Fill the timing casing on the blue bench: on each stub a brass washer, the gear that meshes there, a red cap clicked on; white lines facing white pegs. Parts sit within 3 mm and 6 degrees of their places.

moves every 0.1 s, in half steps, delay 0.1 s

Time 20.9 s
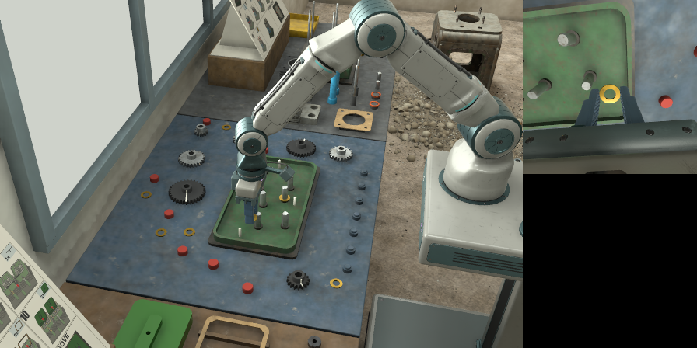C537 R501748539500600500476500403028e563625541

R511490613
R511494613
R511498613
R509504605
R507512592
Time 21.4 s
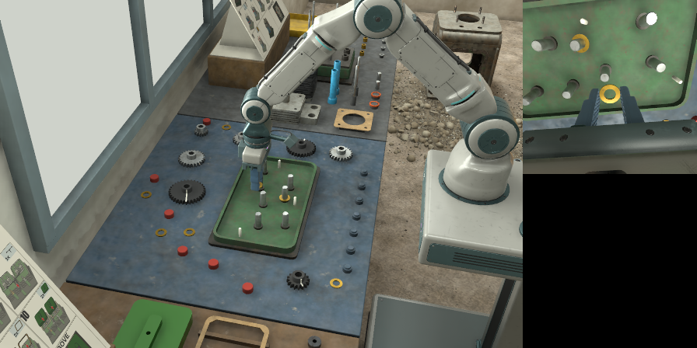C537 R504746567500600500476500403028e565625556

R506518567
R505522542
R504518521
hold
R501502502
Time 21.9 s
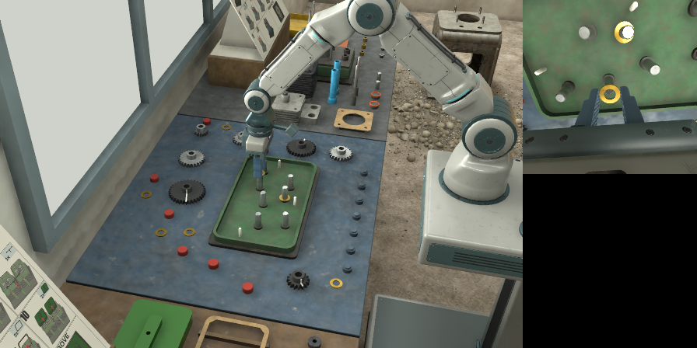C537 R505750580500600500476500403028e564627562

hold
hold
R500502500
R500504500
R500506500
R500510500
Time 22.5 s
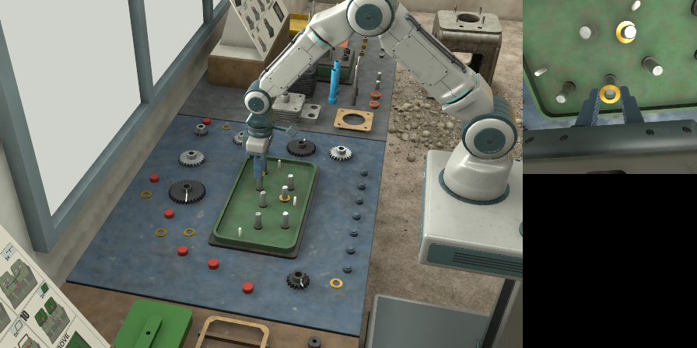C537 R505751580500600500476500403028e563628562

R500512500
R500512500
R500510500
R500512500
R500514500
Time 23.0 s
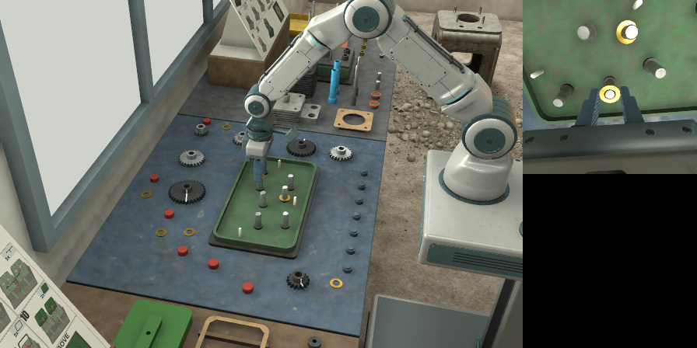C537 R505753580500600500476500403028e562630562

R500512500
R500512500
R500512500
R500512500
R500512500
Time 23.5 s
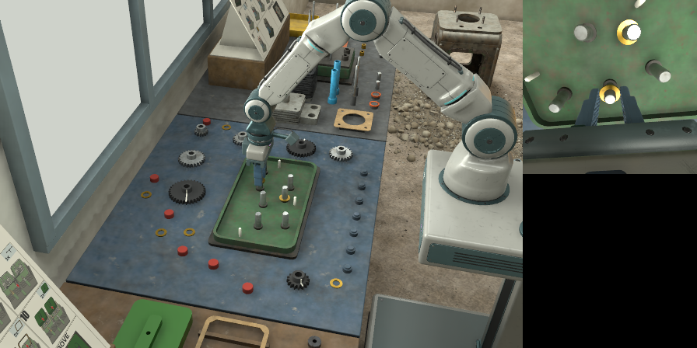C537 R505757580500600500476500403028e561631563

R500512500
R500512500
R500512500
R500512500
R500512500
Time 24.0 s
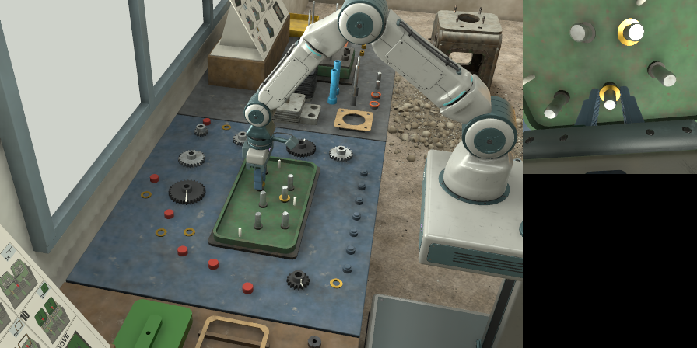C537 R505760580500600500476500403028e559633563

R500510500
hold
hold
hold
R500500500500500500514
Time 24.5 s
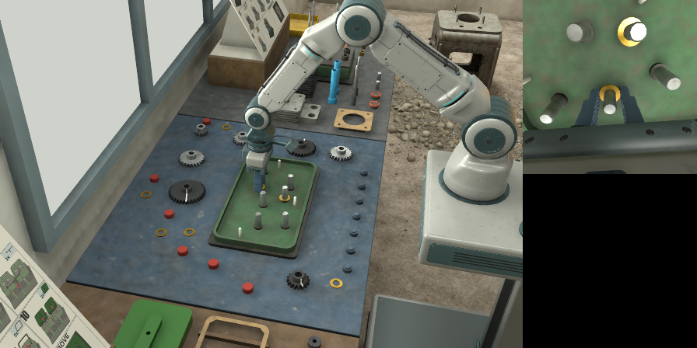C537 R505761580500600500476500403028e559634563

R500500500500500500513
hold
hold
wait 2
R500482500
R500460500
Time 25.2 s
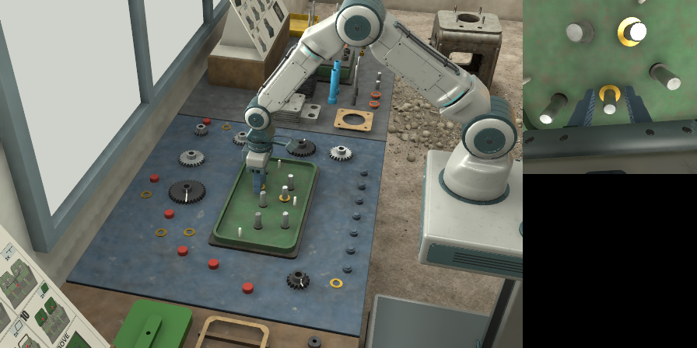C537 R505761580500600500476500403041e559634563

R499432498
R494420494
R473420475
R451434455
R431464434
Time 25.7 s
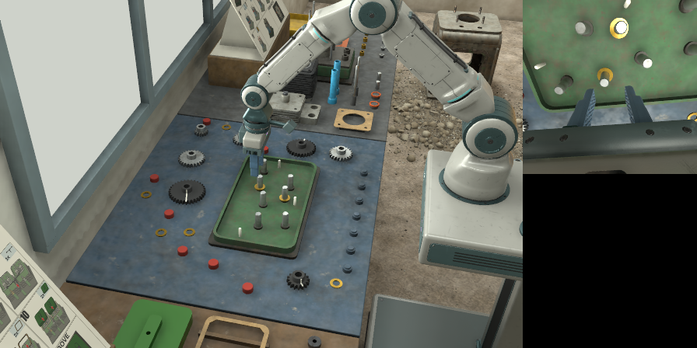C537 R500743576499600500476500403041e565626558

R423496428
R420522425
R421534426
R425542429500500500500
R426548430
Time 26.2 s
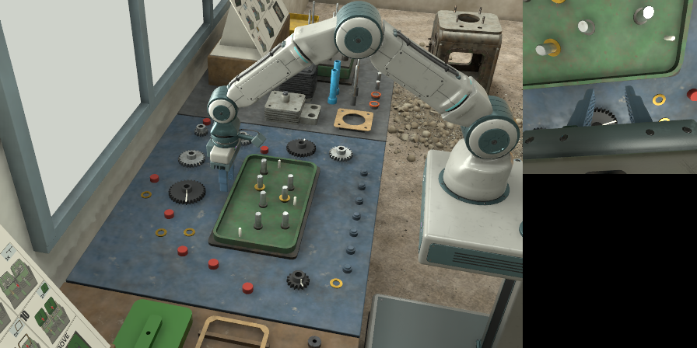C537 R480747558500600500476500403041e553639549

R427554432
R429554435
R439552444
R449546452
R463536467
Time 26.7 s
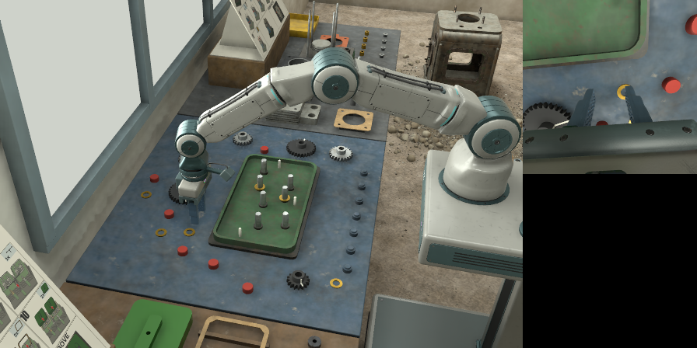C537 R464760542501600501476501403041e543662541

R476526480
R490512492
R498504497
hold
R500500500
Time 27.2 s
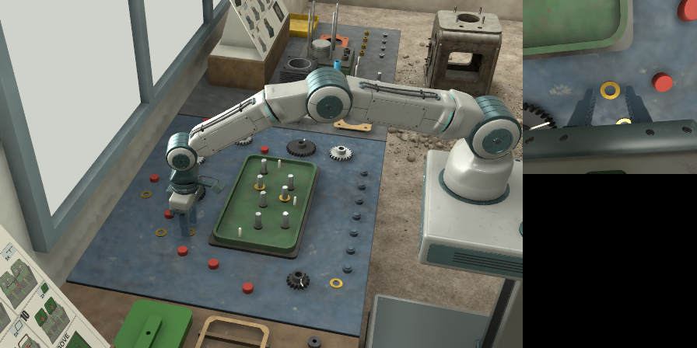C537 R461763540500600500476500403041e541668540

hold
R500502500
R500506500
R500510500
R500512500
R500512500
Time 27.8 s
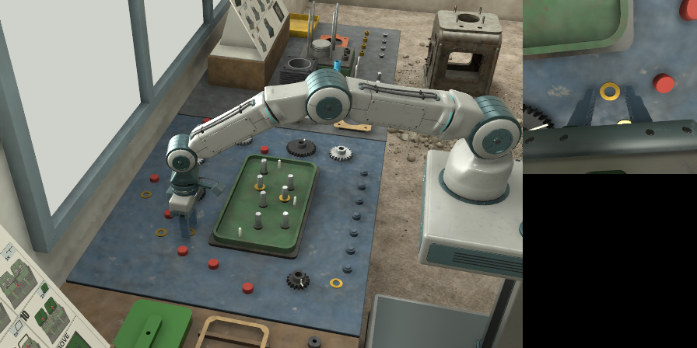C537 R461765540500600500476500403041e541669540

R500512500
R500512500
R500512500
R500500500
hold
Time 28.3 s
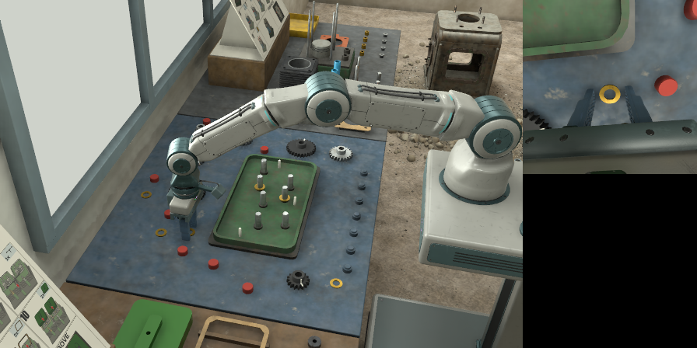C537 R461767540500600500476500403041e541670540

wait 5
R500498500
hold
hold
hold
R501500502500500500482
hold
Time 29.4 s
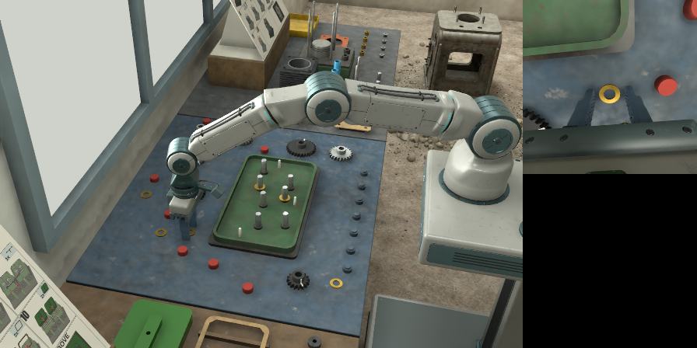C537 R461766540500600500476500403029e541670540

hold
hold
R501490502
R502472503500500500495
R513456518
R530450540
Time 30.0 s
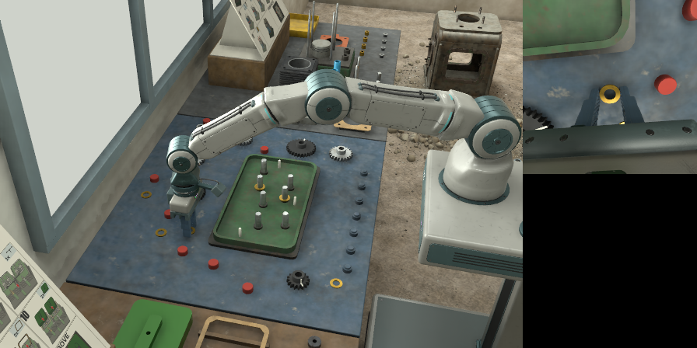C537 R461763540500600500476500403028e542665540

R549454564
R560460578
R566466584
R568472587
R568476587
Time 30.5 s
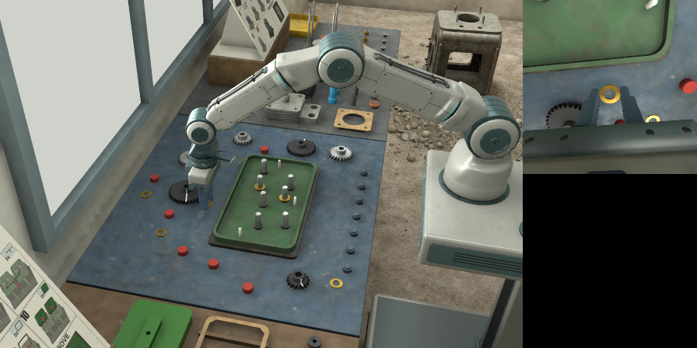C537 R475753557500600500476500403028e550645550

R569480589
R569484589
R569488589
R569490589
R569492589
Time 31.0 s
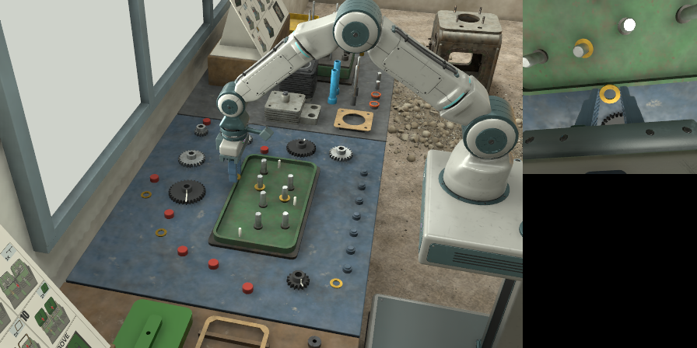C537 R493749579500600500476500403028e559633562

R566496584
R557502573
R542506556
R529512539
R517512520
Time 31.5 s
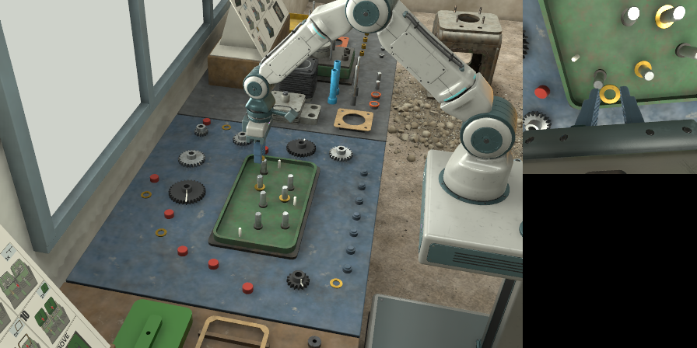C537 R507749597500600500476500403028e566629572

hold
hold
hold
R500500500
R500504500
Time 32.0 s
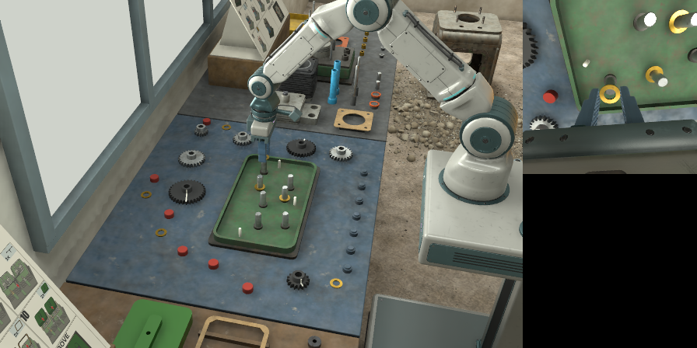C537 R508750599500600500476500403028e566630572

R500508500
R500510500
R500512500
R500512500
R500512500
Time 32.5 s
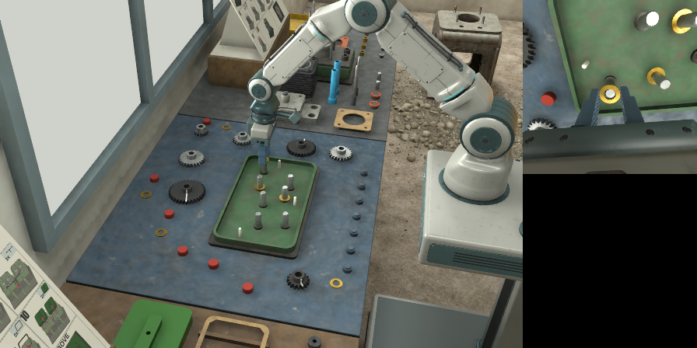C537 R508753599500600500476500403028e565631573

R500512500
R500512500
R500512500
R500512500
R500512500
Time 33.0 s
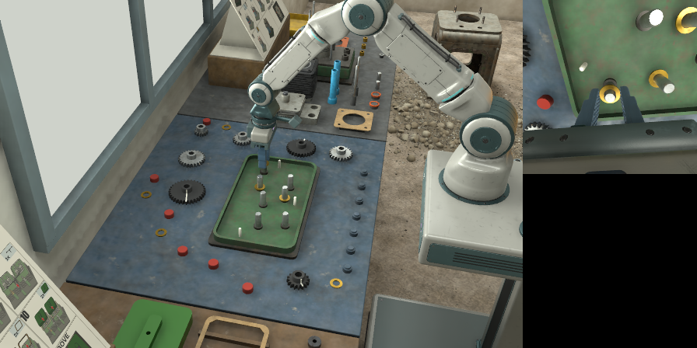C537 R508756599500600500476500403028e563633573

R500512500
R500512500
R500512500
R500512500
R500512500
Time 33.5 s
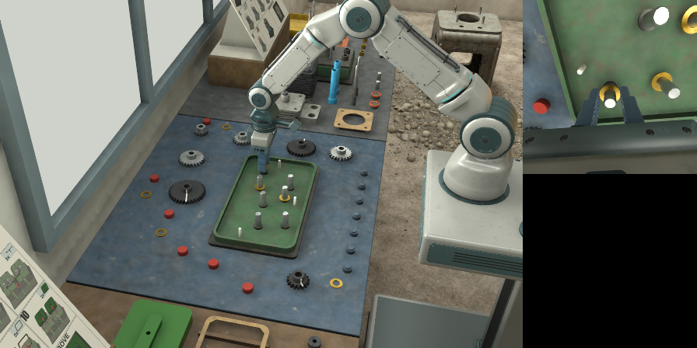C537 R508759599500600500476500403028e562635574

R500512500
R500512500
R500510500
hold
hold
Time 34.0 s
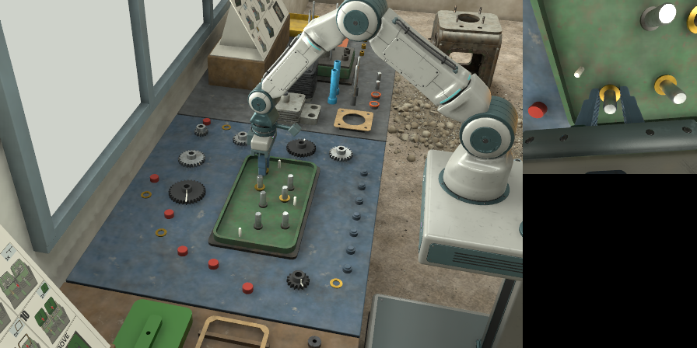C537 R508762599500600500476500403028e561636574

hold
R500500500500500500514
R500500500500500500513
hold
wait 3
R500480500
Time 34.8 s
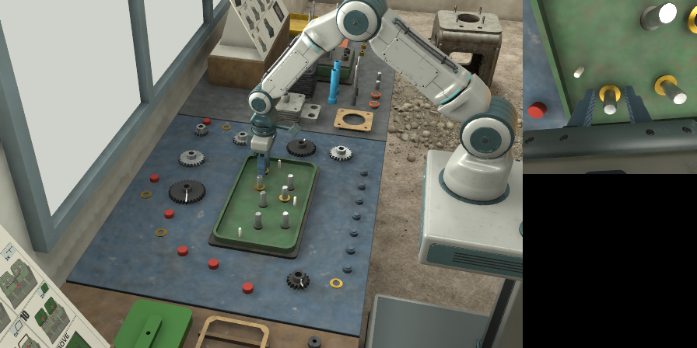C537 R508762599500600500476500403041e561636574

R500458500498500501500
R502432496
R506420487
R517420459
R530432430
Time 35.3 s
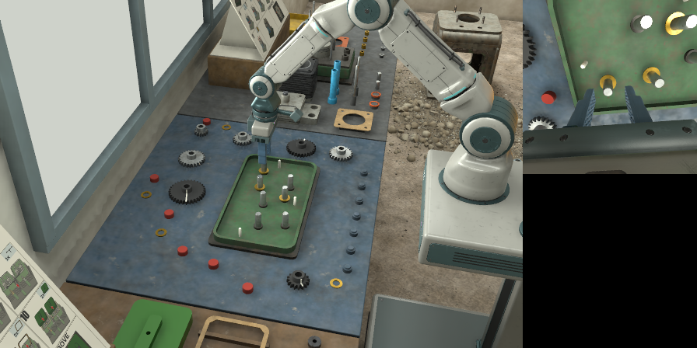C537 R510746596499600500476500403041e568626570

R539454408
R543474398
R544492395
R544500395
R545508394
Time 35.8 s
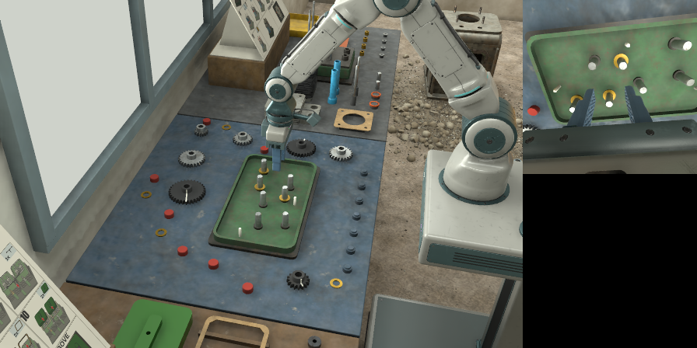C537 R520739570499600500476500403041e576614556

R544512393
R544516393500500500500
R544518395
R545520397
R545524397
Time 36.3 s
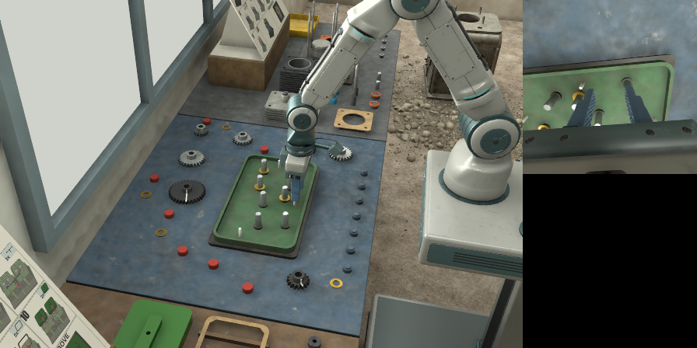C537 R530743543499600500476500403041e579611542

R542528397
R542530397
R543532398
R543534398
R544538400
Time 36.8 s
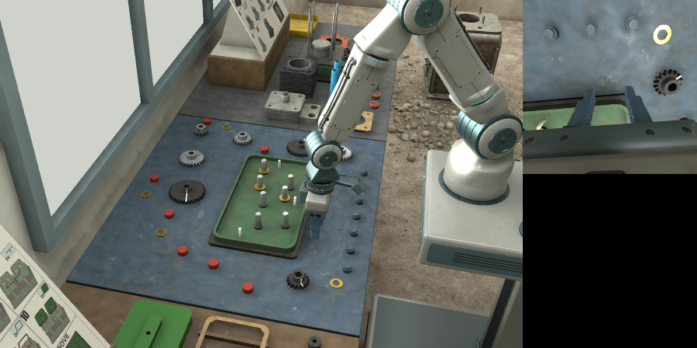C537 R541751517499600500476500403041e579613526

R541540402
R535540415
R528538431
R519534455
R512528474
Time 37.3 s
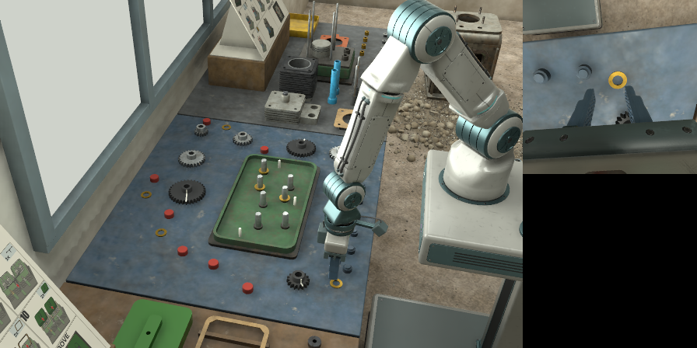C537 R548761497499600500476500403041e577620510

R505516490
hold
R500500500
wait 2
R500502500
R498506501
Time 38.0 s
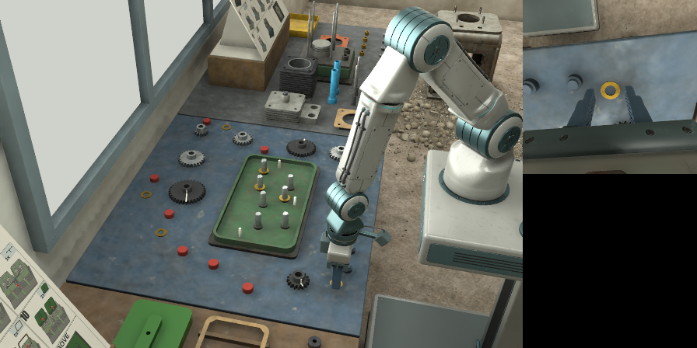C537 R549763496499600500476500403041e576621509

R497508499
R498510501
R500512500
R500512500
R500512500
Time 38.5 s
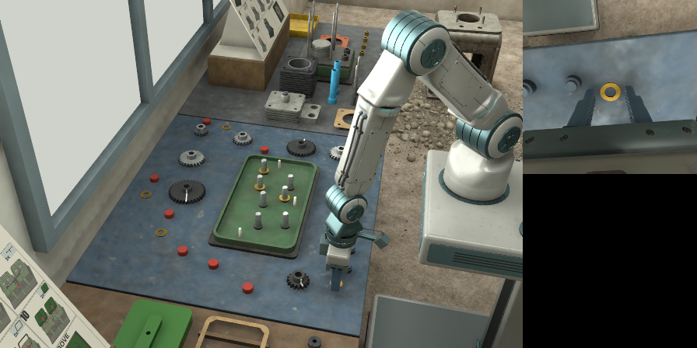C537 R549766496499600500476500403041e574623508

R500512500
R500512500
R500500500
hold
hold
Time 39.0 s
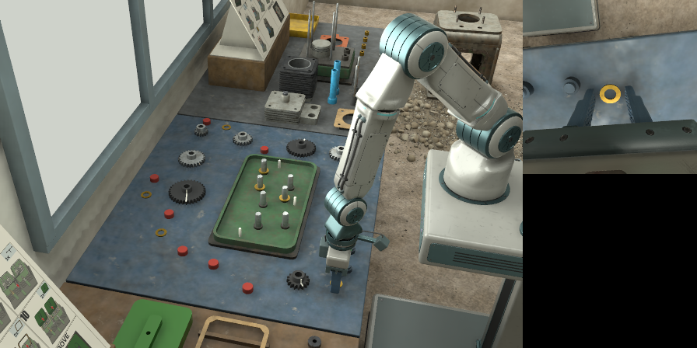C537 R549766496499600500476500403041e574624508

hold
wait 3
R500498500
hold
hold
hold
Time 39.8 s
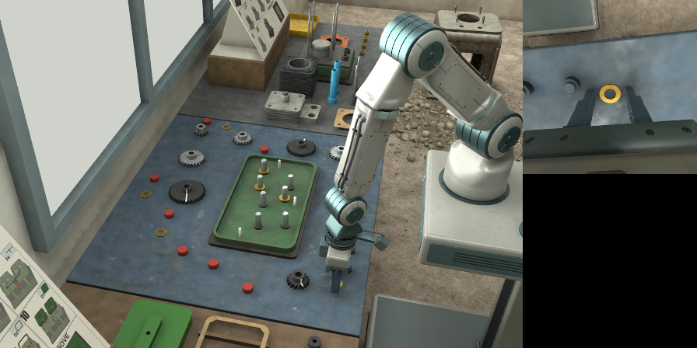C537 R549766496499600500476500403041e574624508

R500500500500500500482
hold
hold
hold
R499490503
R498474508502500499495
